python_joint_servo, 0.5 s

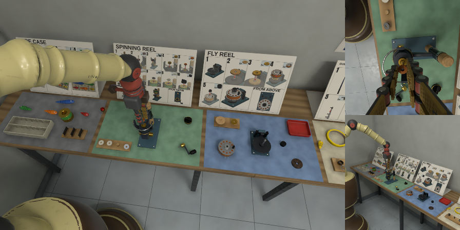R joints 46 11 25 94 -1 50 64, 417 -403 211, -1 -1 -100, 94 -34 0, 16. Torso joints 157. Base. Camera -58 -470 932, 54 -7 -84, -17 -99 -2
arm.servo_j([0.802, 0.200, 0.428, 1.632, -0.014, 0.876, 1.119])
arm.gripper.move(0.016)
torso.move(0.157)
base.move(0.000, 0.000, 0.000)

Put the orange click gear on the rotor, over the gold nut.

arm.servo_j([0.802, 0.207, 0.437, 1.634, -0.014, 0.859, 1.120])
arm.gripper.move(0.009)
